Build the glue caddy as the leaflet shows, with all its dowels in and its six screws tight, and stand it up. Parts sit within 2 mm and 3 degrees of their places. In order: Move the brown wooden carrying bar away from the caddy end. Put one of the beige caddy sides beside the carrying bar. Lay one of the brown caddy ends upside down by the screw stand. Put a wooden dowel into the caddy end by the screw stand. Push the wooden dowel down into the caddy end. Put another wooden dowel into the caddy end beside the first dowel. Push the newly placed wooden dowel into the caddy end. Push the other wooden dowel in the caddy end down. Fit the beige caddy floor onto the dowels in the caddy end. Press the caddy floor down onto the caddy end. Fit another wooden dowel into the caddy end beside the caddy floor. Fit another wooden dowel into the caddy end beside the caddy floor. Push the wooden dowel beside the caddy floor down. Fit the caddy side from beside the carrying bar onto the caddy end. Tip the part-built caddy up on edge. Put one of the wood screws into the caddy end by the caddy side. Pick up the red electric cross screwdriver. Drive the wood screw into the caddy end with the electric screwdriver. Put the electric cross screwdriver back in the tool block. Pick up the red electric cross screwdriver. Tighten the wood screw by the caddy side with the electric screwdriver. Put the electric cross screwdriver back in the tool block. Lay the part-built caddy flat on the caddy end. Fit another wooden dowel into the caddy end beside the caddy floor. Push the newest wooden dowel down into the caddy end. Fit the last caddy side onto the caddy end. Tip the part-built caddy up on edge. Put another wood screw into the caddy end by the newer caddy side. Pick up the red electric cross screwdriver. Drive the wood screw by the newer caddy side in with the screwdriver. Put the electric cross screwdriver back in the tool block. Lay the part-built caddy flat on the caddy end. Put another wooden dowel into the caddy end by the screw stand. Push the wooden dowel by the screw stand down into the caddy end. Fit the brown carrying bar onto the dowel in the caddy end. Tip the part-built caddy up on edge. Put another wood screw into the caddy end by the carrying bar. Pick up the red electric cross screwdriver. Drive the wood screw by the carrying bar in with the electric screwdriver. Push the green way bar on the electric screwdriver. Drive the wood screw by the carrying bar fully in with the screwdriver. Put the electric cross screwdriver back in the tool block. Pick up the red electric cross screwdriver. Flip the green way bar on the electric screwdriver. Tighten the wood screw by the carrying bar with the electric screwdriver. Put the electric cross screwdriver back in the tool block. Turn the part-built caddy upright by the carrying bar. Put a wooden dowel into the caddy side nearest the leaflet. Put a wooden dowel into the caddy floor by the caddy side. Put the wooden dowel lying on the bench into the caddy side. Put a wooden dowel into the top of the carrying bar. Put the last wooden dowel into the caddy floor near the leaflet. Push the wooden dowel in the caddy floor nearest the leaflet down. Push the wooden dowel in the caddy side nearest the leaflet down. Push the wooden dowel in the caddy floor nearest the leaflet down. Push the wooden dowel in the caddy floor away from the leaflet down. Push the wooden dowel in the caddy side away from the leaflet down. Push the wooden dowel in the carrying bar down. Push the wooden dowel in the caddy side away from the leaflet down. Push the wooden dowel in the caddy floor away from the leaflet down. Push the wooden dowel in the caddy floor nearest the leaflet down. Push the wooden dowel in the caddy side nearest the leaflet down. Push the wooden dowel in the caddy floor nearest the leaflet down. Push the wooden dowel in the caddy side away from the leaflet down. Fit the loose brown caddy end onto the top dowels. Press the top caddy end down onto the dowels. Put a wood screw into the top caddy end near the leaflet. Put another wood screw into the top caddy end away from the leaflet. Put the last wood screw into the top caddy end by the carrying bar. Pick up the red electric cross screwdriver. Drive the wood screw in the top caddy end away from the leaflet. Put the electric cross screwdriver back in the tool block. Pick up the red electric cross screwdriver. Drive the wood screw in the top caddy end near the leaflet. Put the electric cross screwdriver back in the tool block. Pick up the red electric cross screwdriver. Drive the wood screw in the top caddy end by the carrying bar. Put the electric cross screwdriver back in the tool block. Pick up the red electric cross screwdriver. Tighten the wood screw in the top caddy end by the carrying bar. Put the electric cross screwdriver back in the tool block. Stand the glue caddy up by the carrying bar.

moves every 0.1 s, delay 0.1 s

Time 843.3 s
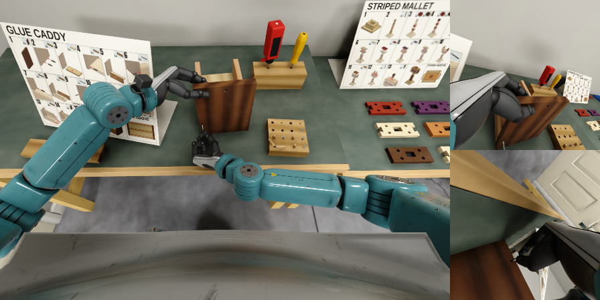C562 R486622327481506598414547480000t515538623i517552625m507545563e584592271 L490588340589545507509496400011t516466624i521440625m504439624e403588260 E500562

R501501501
R501501501
hold
hold
R499501501
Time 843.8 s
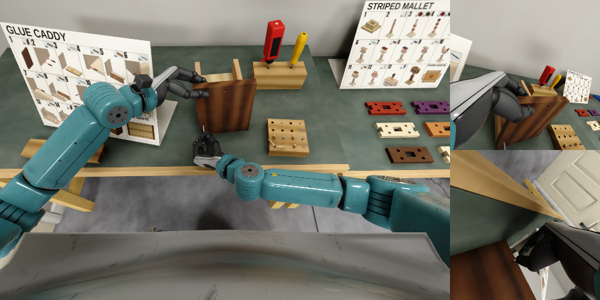C562 R487622327481506598414547480000t515538623i517552625m507545563e584592270 L490588340589545507509496400011t516466624i521440625m504439624e403588260 E500562

R498501501
R498501501
R500501502
R500501503
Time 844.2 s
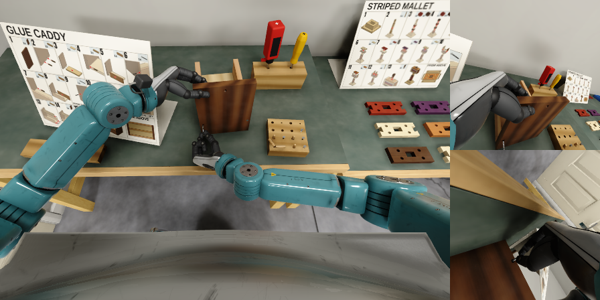C562 R486623328481506598414547480000t515538623i517552625m507545563e584592271 L490588340589545507509496400011t516466624i521440625m504439624e403588260 E500562

R500500504
R499500504
R500500504
R500500504
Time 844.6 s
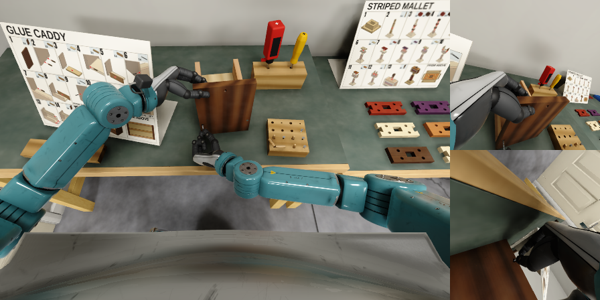C562 R486623329481506598414547480000t515538623i517552625m507545563e583592271 L490588340589545507509496400011t516466624i521440625m504439624e403588260 E500562

R501500504
R500500503
hold
hold
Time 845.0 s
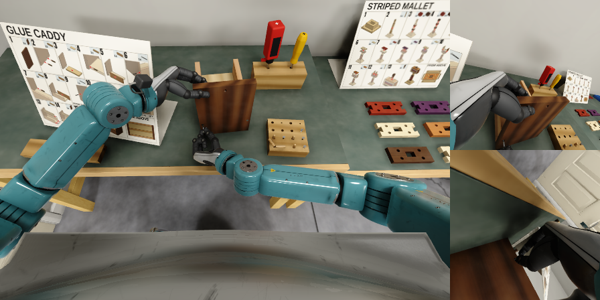C562 R486622330481506598414547480000t515538623i517552625m507545563e583591272 L490588340589545507509496400011t516466624i521440625m504439624e403588260 E500562

hold
R499501501
R499501502
R499500503
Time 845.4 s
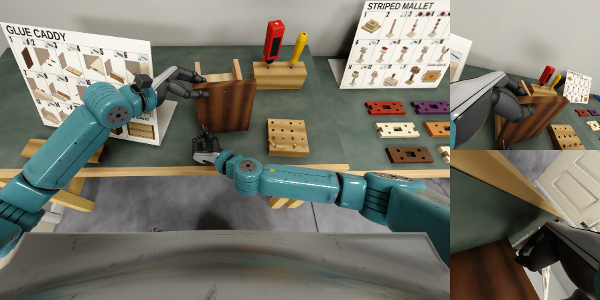C562 R486623331481506598414547480000t515538623i517552625m507545563e583591272 L490588340589545507509496400011t516466624i521440625m504439624e403588260 E500562

R499500504
R499500504
R499500504
R499500504e500496505
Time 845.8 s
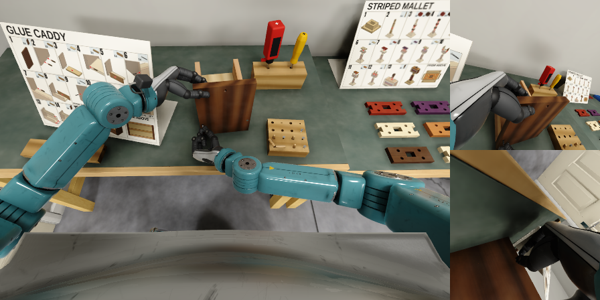C562 R486623332481506598414547480000t515538623i517552625m507545563e582591273 L490588340589545507509496400011t516466624i521440625m504439624e403588260 E500562

R500500503
R500500503
hold
R500500502t502506499
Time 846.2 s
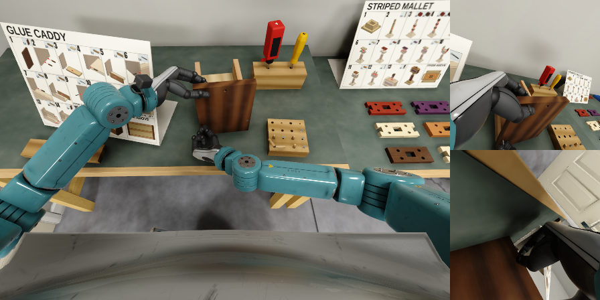C562 R486623333481506598414547480000t515538623i517552625m507545563e582590274 L490589340589545507509496400011t516466624i521440625m504439624e403588260 E500562

hold
hold
hold
Rt501504498i501496499
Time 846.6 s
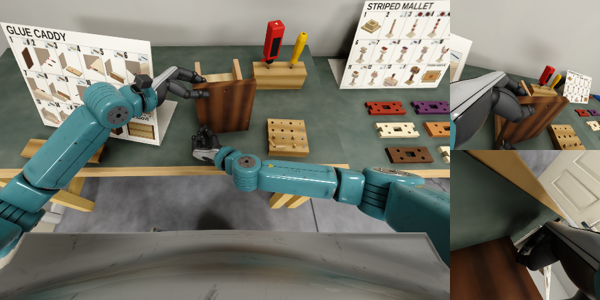C562 R486622333481506598414547480000t516538624i517552625m507545563e582590274 L490589340589545507509496400011t516466624i521440625m504439624e403588260 E500562

Rt500501500i500499500
Rt500499500i500501500
Rt500499500
Rt500498500i500502500
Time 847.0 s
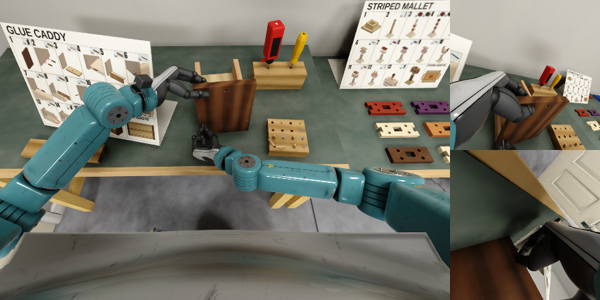C562 R486623333481506598414547480000t515537624i517553625m507545563e582590274 L490589340589545507509496400011t516466624i521440625m504439624e403588260 E500562

Rt500497500i499503500
Rt500494500i499507500m500500502
Ri499507500
Rt500495500i499506500m500499505
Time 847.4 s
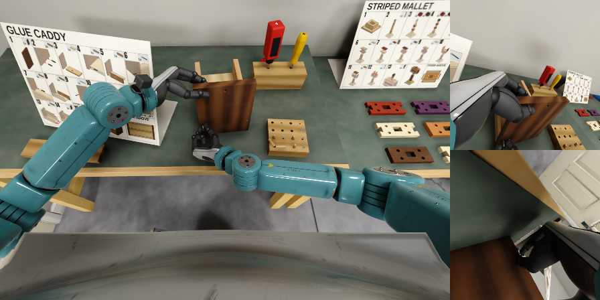C562 R486622333481506598414547480005t515532624i516559625m507545564e582590274 L490589340589545507509496400011t516466624i521440625m504439624e403588260 E500562

Rt500496501m500498508
Rm500499505
Rm499501504
Rm499500502
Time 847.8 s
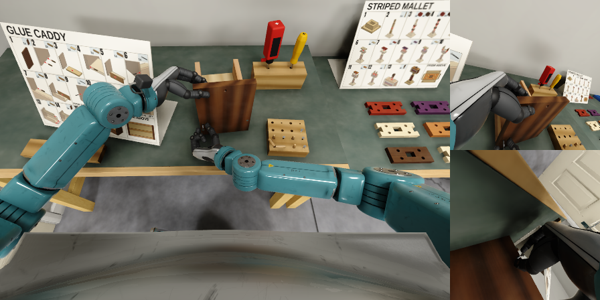C562 R486623333481506598414547480009t515529624i515563625m507544571e582590274 L490589340589545507509496400011t516466624i521440625m504439624e403588260 E500562

Rm500500502
Rm500500502
Rm500500502
R500500499
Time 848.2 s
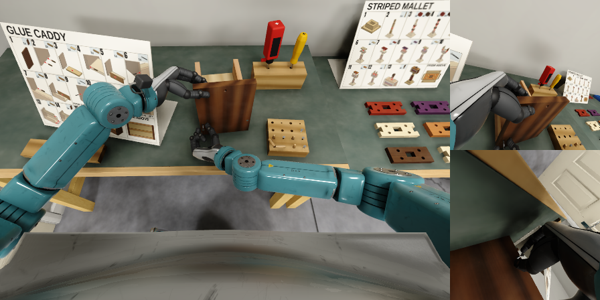C562 R486622333481506598414547480009t515529624i515563625m506544573e582590274 L490589340589545507509496400011t516466624i521440625m504439624e403588260 E500562

R500500496
R501501492t500501500
R502500489
R504498488t500502500
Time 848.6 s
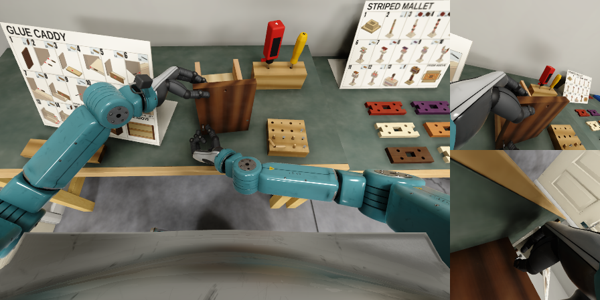C562 R486622331481506598414547480009t515529625i515563625m506544574e583591273 L490589340589545507509496400011t516466624i521440625m504439624e403588260 E500562

R506498488
R506497489
R506495490
R506495492
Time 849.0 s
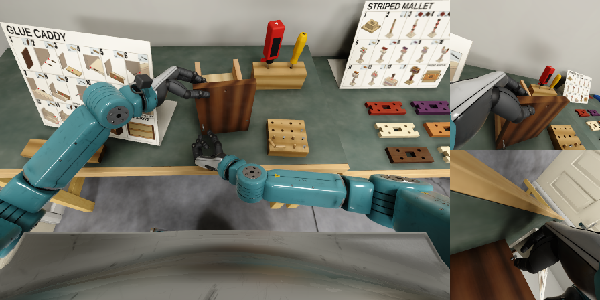C562 R489621325481506598414547480007t515530625i515563625m506544574e587591270 L490589340589545507509496400011t516466624i521440625m504439624e403588260 E500562

R504497493
R502499495
R501500497
R501500499
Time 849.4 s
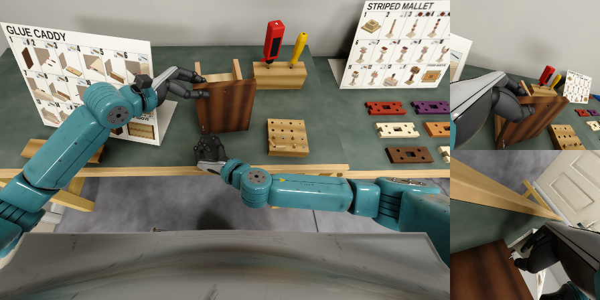C562 R490620323481506598414547480007t515531625i515563625m506544574e588591269 L490589340589545507509496400011t516466624i521440625m504439624e403588260 E500562

hold
R500500500
hold
hold
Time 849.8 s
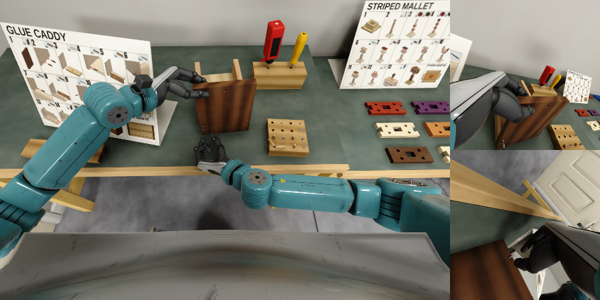C562 R490620322481506598414547480007t515531625i515563625m506544574e588591269 L490589340589545507509496400011t516466624i521440625m504439624e403588260 E500562

hold
R507498500498502502500
R515495500496504504500i500501501
R525492500495507506500
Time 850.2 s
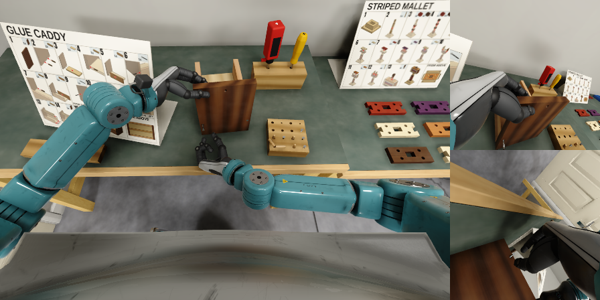C562 R493619322483508598412544481008t515530625i515563625m506544574e591591268 L490589340589545507509496400011t516466624i521440625m504439624e403588260 E500562

R532490500493509508500t500499500
R534490500492511509500
R534490501492511508500
R533490501493511508500
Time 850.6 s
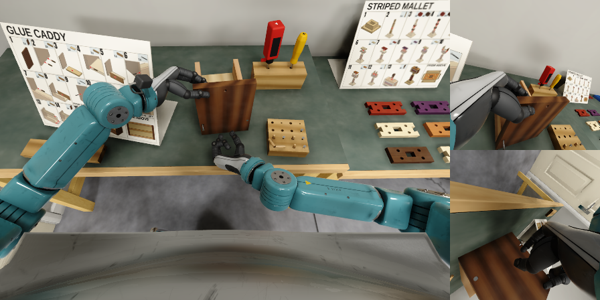C562 R506615322494517598406533489009t515530625i515564626m506544574e598589263 L490589340589545507509496400011t516466624i521440625m504439624e403588260 E500562

R533489501493511508500e522490489
R533488501492510509500
R533487502492510509500
R532488503492511508500
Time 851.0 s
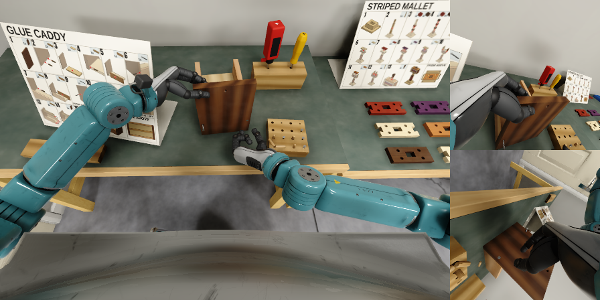C562 R523610322508530595402518502009t515530625i515564626m506544574e611583257 L490589340589545507509496400011t516466624i521440625m504439624e403588260 E500562

R530488505493511508500
R527488506492511508500
R524486507492511509500
R520486510492511509500
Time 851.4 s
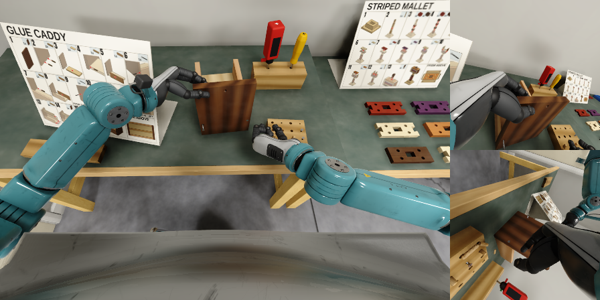C562 R535605324518543589402507517009t515530625i515564626m506544574e617578255 L490589340589545507509496400011t516466624i521440625m504439624e403588260 E500562

R516487513492511509500
R513487515492511509500
R511486516492511509500
R509485515492511508500
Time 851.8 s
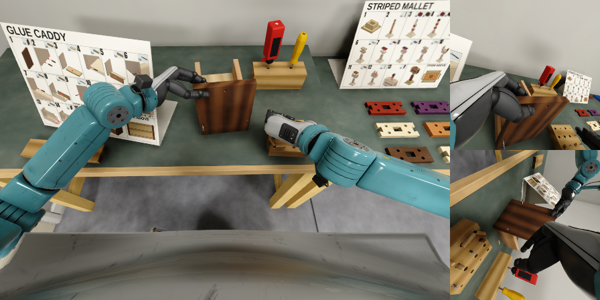C562 R541600329525554580405498531009t515530625i515564626m506544574e619575256 L490589340589545507509496400011t516466624i521440625m504439624e403588260 E500562

R509484515491511508500
R509485515491511509500
R510487515492511509500
R511487514492511509500
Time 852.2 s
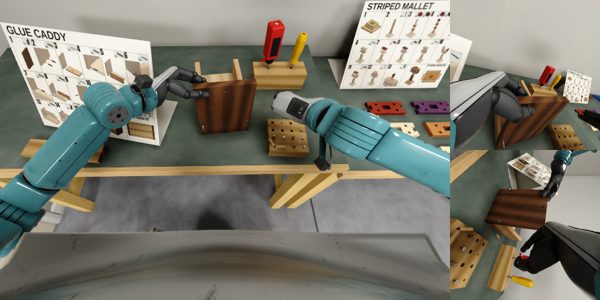C562 R546594335529569566413490548009t515530625i515564626m506544574e618573263 L490589340589545507509496400011t516466624i521440625m504439624e403588260 E500562

R511487514492512509500
R511487515492512509500e498492513
R511487516492511509500
R511486516492511509500
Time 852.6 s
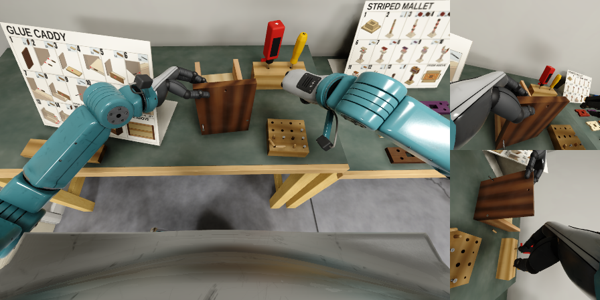C562 R550589340529579554423486562009t515530625i515564626m506544574e617571267 L490589340589545507509496400011t516466624i521440625m504439624e403588260 E500562

R510487517491511509500
R508487518491511508500
R506488519492511508500
R503488520492511509500
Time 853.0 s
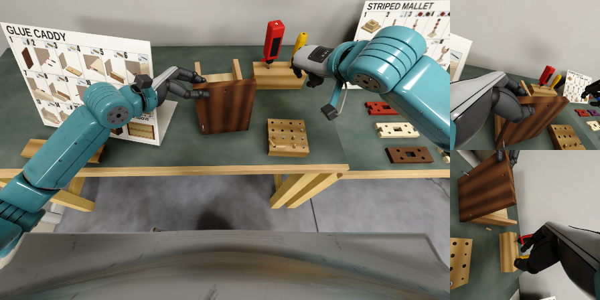C562 R554584347526589538436486576009t515530625i515564626m506544574e615568273 L490589340589545507509496400011t516466624i521440625m504439624e403588260 E500562

R500489520492511509500
R497490522492511509500
R495490525492511509500
R494490526492511509500
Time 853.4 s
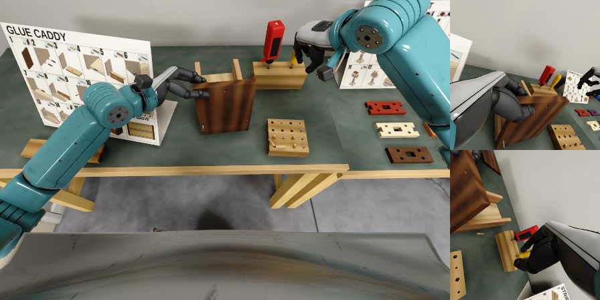C562 R553579355518596523451488587009t515530625i515564626m506544574e608566281 L490589340589545507509496400011t516466624i521440625m504439624e403588260 E500562

R492490526492511509500
R491490526492511508500
R491490524493510508500
R493492519494509507500
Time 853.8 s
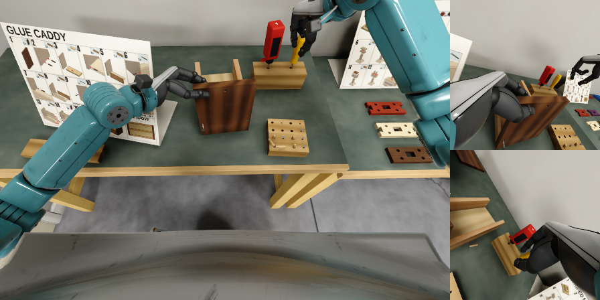C562 R549575367507600507469495595009t515530625i515564626m506544574e595561293 L490589340589545507509496400011t516466624i521440625m504439624e403588260 E500562

R495494515495508506500
R496496511497505504500
R497498508498503503500
hold
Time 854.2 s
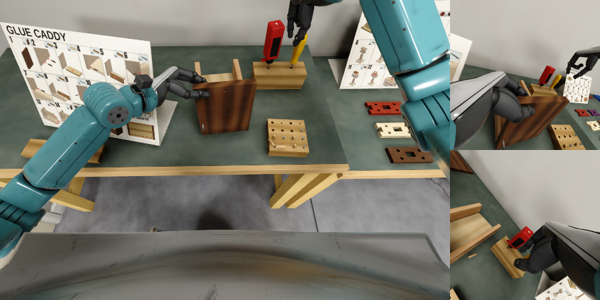C562 R547573371501600501477499597009t515530625i515564626m506544574e591559296 L490589340589545507509496400011t516466624i521440625m504439624e403588260 E500562

R500500502
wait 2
Ri500501500
Rt500495501i500507501m500500505
Rt499483502i500520502m499505523
Rt500469501i501530500m498528544
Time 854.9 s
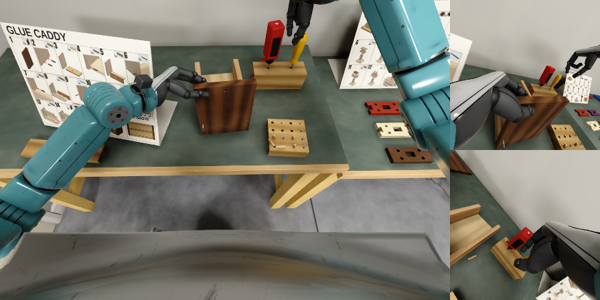C562 R547572372500600501478499597014t515527625i515568627m506543578e590558297 L490589340589545507509496400011t516466624i521440625m504439624e403588260 E500562

Rt500465498i504532497m496551543
Rt501475496i506522496m499551525
Rt500487497m501536507
Rm501518500
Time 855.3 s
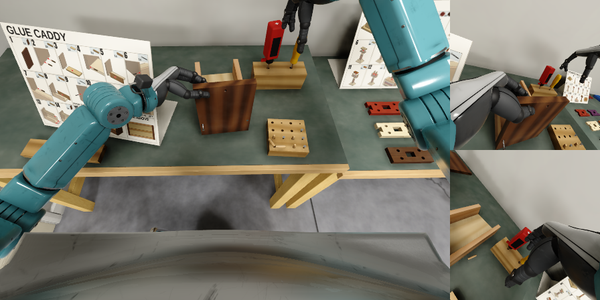C562 R547573372500600501478499597093t515491624i520604625m503594626e590558297 L490589340589545507509496400011t516466624i521440625m504439624e403588260 E500562

hold
hold
R499500506t500502501i500498501m500499500
R497500513i500494501m500497500
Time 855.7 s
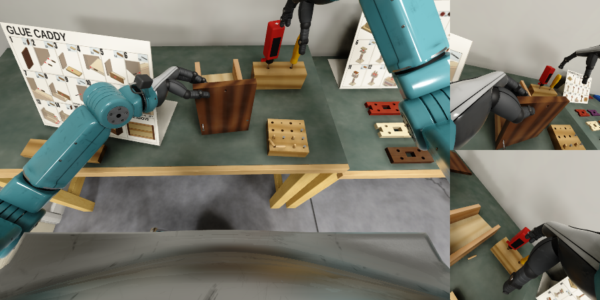C562 R547573372500600501478499597096t515488623i521606624m504606625e589558297 L490589340589545507509496400011t516466624i521440625m504439624e403588260 E500562

R495501520500499500500t500504501m500495500
R495502525500498500500t500506501i500494500m500495500
R496503528500498500500i500495500m500495500
R496502529501498500500t500506500i500494500m500493500
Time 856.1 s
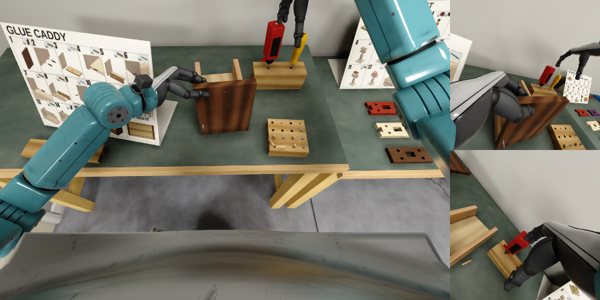C562 R545573381500600500476500597090t515494624i521598625m504601625e583553301 L490589340589545507509496400011t516466624i521440625m504439624e403588260 E500562

R495501528501498500500i500494500
R495502528501498500500t500505500i500494500m500493500
R495504527501498500500t500504500i500494500m500495500
R495507524501498500500t500505500i500495500m500495500
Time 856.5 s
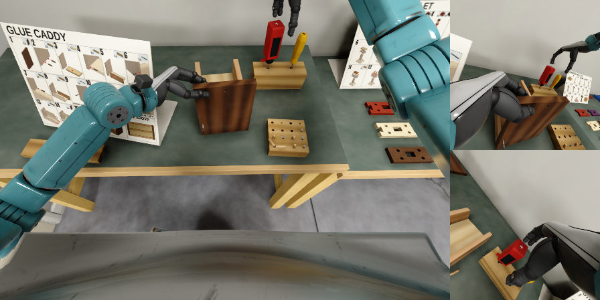C562 R543574393500600500473500596076t515500624i521590625m504593625e572544306 L490589340589545507509496400011t516466624i521440625m504439624e403588260 E500562

R497514516t500504500m500495500
R498521508t500504500i500498500m500495500
R499526504t500504500m500496500
R499527502t500504500i500499500
